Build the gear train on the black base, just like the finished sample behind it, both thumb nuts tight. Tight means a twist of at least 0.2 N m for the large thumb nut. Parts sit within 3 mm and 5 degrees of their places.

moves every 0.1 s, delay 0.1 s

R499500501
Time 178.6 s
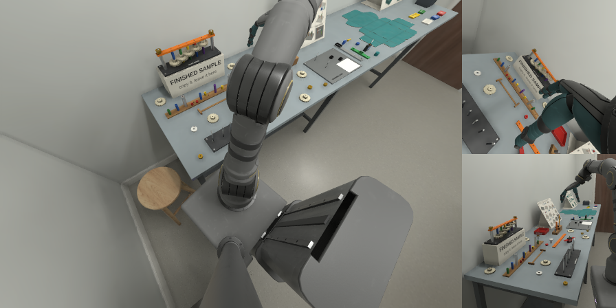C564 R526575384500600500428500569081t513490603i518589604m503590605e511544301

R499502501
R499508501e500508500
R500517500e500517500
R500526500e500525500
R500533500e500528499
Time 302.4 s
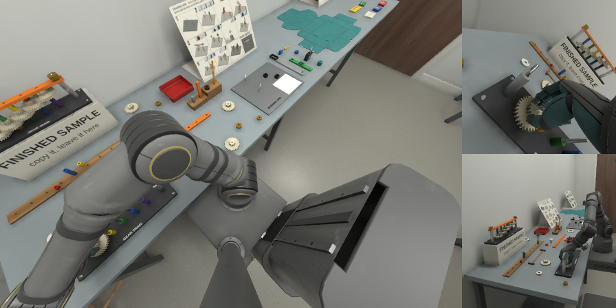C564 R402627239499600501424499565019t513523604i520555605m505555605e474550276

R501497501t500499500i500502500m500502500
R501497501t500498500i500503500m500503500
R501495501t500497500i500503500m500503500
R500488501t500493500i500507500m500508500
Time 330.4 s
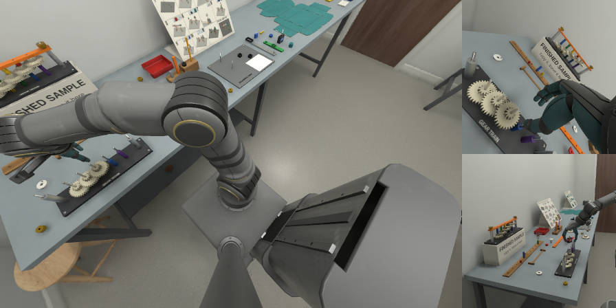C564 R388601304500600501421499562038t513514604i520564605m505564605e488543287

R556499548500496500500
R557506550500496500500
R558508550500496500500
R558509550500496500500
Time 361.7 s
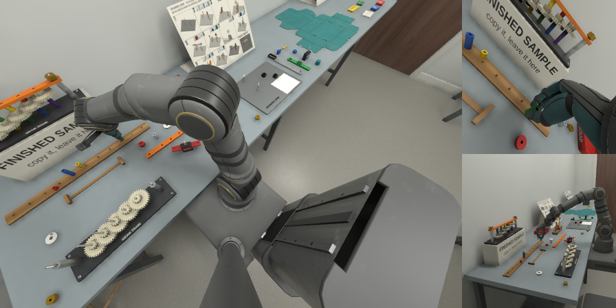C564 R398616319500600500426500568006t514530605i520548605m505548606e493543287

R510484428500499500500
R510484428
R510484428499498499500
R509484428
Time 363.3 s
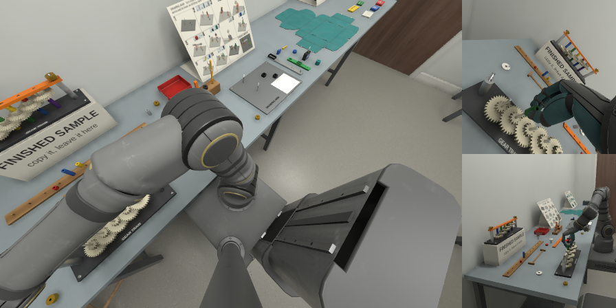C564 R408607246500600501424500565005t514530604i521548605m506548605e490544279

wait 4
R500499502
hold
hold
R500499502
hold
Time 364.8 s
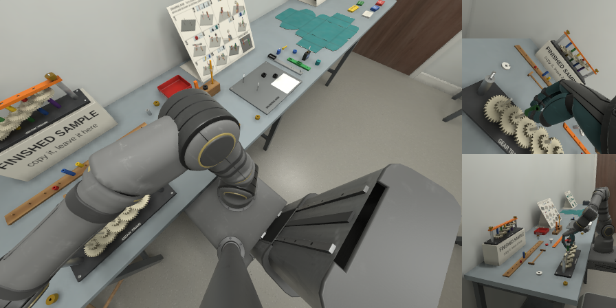C564 R408608247500600503424498565005t514530604i521548605m506548605e489544279

R501506501
R501506501
R500506501
R500505502
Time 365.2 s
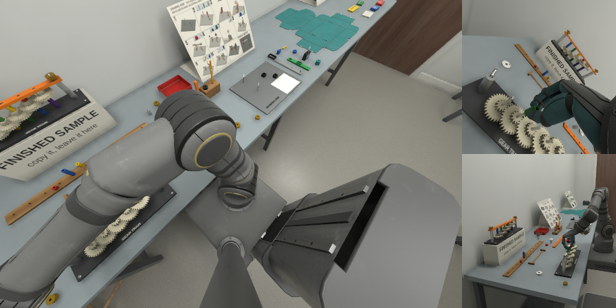C564 R408610247500600504424497565005t514530604i521548605m506548605e488544279

hold
hold
hold
hold
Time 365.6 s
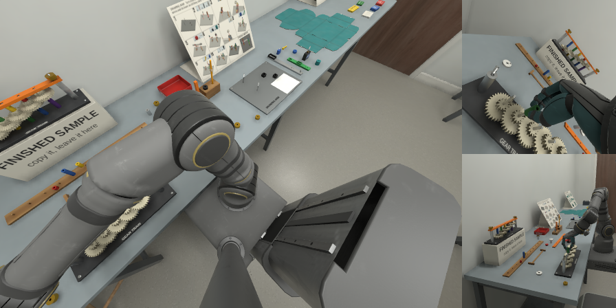C564 R408611247500600504424497565005t514530604i521548605m506548605e488544279

R500512501
R500523501
R500525501
R500518501
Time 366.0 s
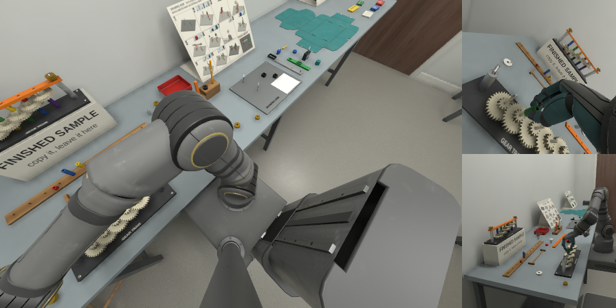C564 R408615247500600504424497565006t514530604i521548605m506547605e486545280

hold
R500504502
hold
hold
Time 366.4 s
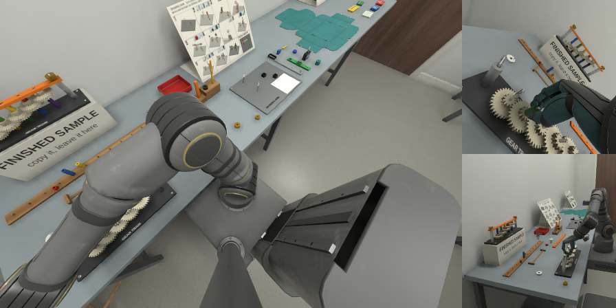C564 R408618247500600504424497565006t514530604i521548605m506547605e485545280

hold
R500499501t500509497i499497499m499495498
R500498501t500503499i500499499m500498499
Rt500499500i500501500m500501500
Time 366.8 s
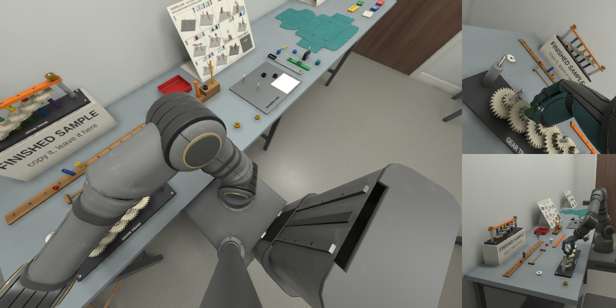C564 R408619247500600504424497565006t514529604i521548605m506547605e485545280

R500496501t500499500i500501500m500502500
R500486501t500498500i500502500m500502500
R499474503t500498500i500503500m500503500
R490467514t500494500i500506500m500507500
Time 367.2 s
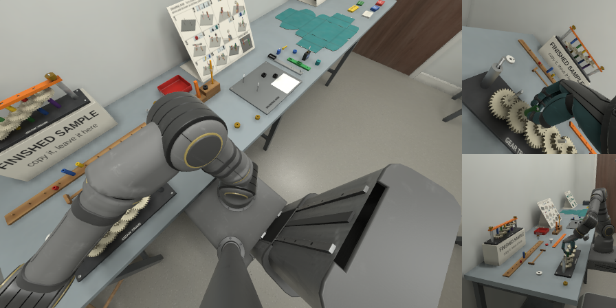C564 R408617247500600504424497565010t514527605i521550605m506549606e485545280

R479468527t499493500i500507500m500508500
R466480541499501500500
R457493550t499498500i499503500e483506516
R452504556499502500500
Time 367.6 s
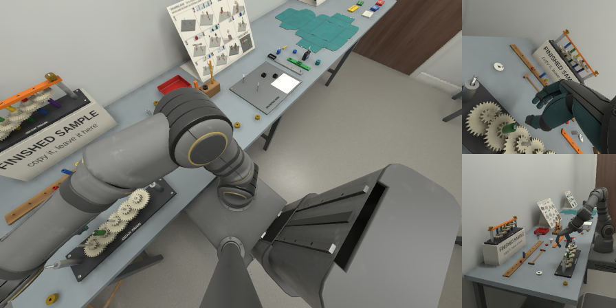C564 R400608256500600504424498565024t513520605i521557605m506557606e486545282

R450510559
R450512560499502500500
R450512560
R450512560498501501500
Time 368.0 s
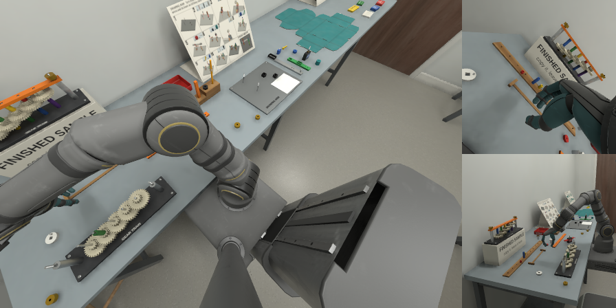C564 R384611273501600502425499567024t513521605i520557605m506558606e476549288

R450513560498501501500
R450513560
R451514558499502501500
R457521552
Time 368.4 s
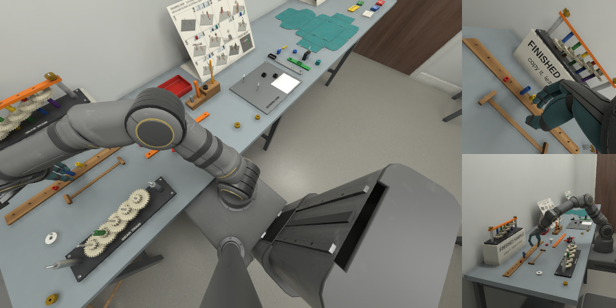C564 R368615291501600500426500567024t513521605i520557605m506558606e465557294

R465527543
R477527528
R488521515
R495513506
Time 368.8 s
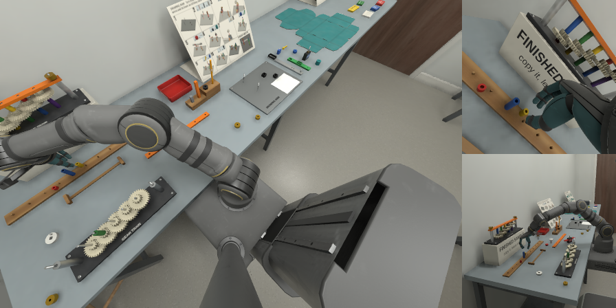C564 R360623302501600500427500568024t513521605i520557605m506558606e458565297

hold
hold
hold
hold
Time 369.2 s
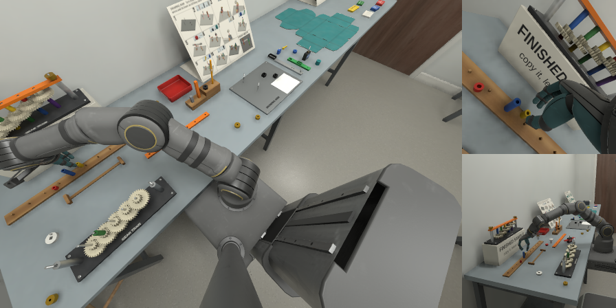C564 R359624302500600501427500568024t513521605i520557605m506558606e457566297

hold
hold
R501499500
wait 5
R502510500499500500500
R502520500e498504505
R502521501
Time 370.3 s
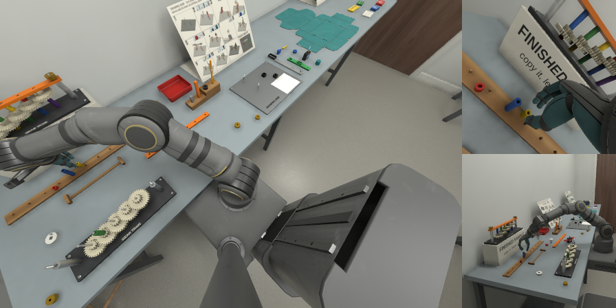C564 R359626302500600500427500568024t513521605i520557605m506558606e457566297

hold
hold
hold
hold
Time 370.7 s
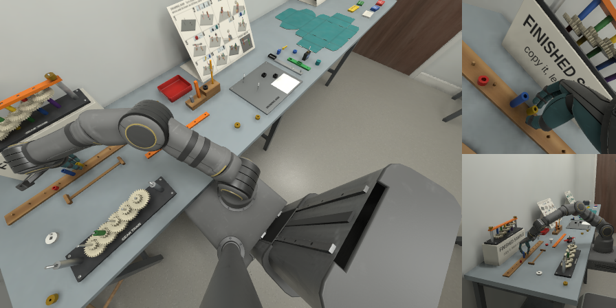C564 R359630302500600500427500568024t513521605i520557605m506558606e457567298

hold
Rt500506500i500496501m499494500
hold
Rt500506500i500495500m500494500
Rt500505500i500493500m500494500
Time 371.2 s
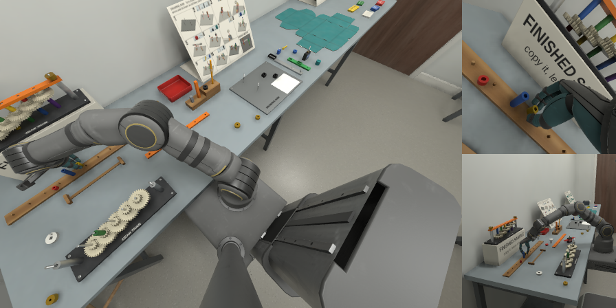C564 R359630302500600500427500568015t513526605i520554606m505552606e457567298

Rt500505500i500493500m500494500
Rt500505500i500494500m500494500
Rt500500499i500498499
Rt500505498i499496498m500498498
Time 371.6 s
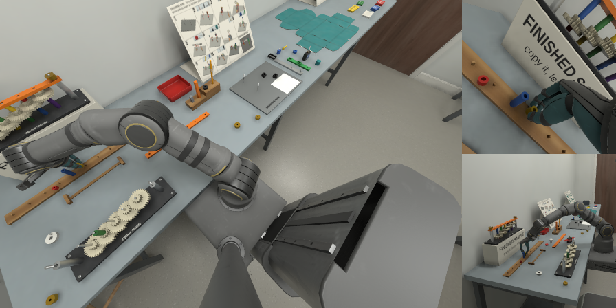C564 R359630302500600500427500568008t513528605i520549606m505547606e456567298

Rt501510497i499495498m500497498
Rt501514496i499494498m500496497
R500496501
R500491501i499493498
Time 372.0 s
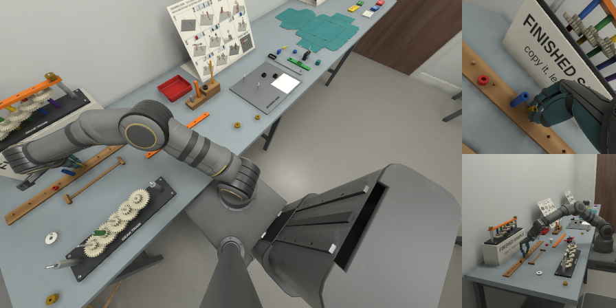C564 R359630302500600500427500568006t512530604i520549606m506547605e457567298

R506480496500501500500t502511497
R515467488500503500500
R528461476500504500500
R542464465500504500500
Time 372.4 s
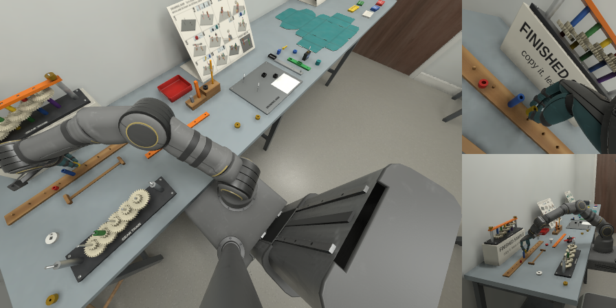C564 R363622299500600500428500570005t512530605i521548606m506547605e460563297

R551471457500504500500
R557476452500505500500
R559478450500505500500
R560479450500505499500
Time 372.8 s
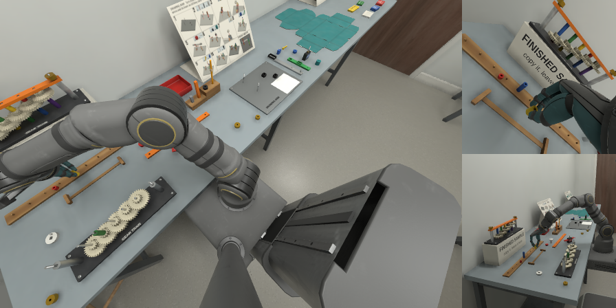C564 R378614285499600500432499573005t513530605i521548606m506547605e472551291

R561480450500505499500
R561480450500505499500
R560480450500506499500
R560480450499505499500
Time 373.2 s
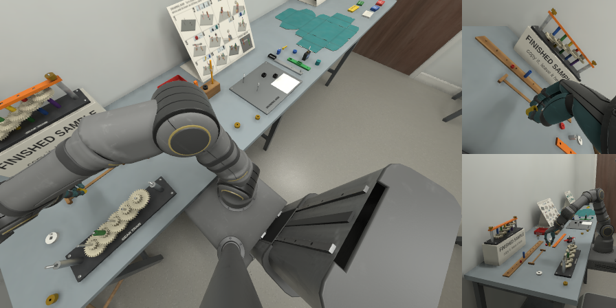C564 R397608270499600500435499576005t513530605i521548606m506547605e486545283

R556486453499505499500
R551497458500505499500t503511496
R539507468500504499500
R524512481
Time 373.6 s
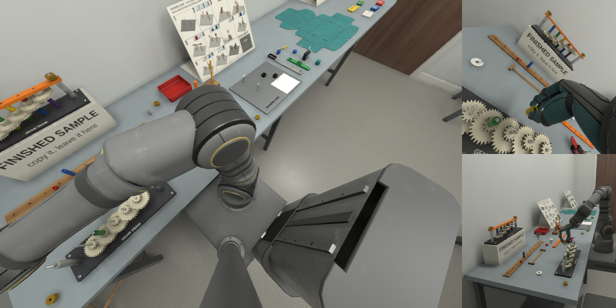C564 R412605256499600500440499580005t513530604i521548606m506547605e496543279

R512511491
R504507498
hold
R500501501
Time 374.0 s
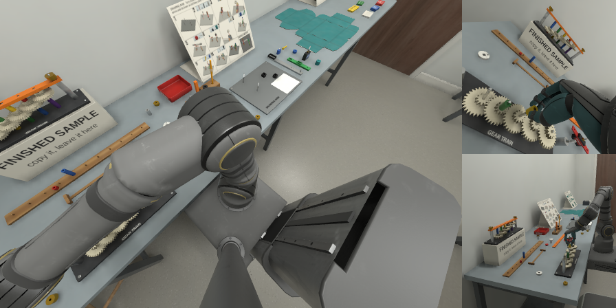C564 R415608254500600500440500580005t513530604i521548606m506547605e496543278

Ri498492497m499495498
hold
hold
Rt503507498i498494498m500497499
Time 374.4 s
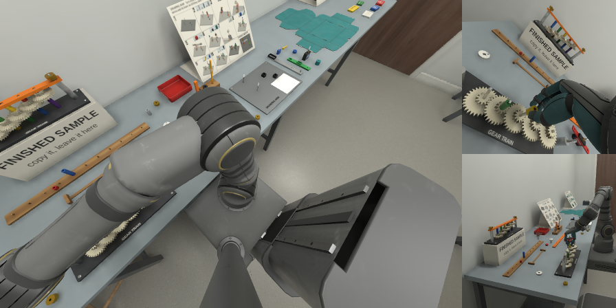C564 R415608254500600500440500580005t513530604i521548606m505547605e496543278

hold
R500500502
Rm500498499
hold
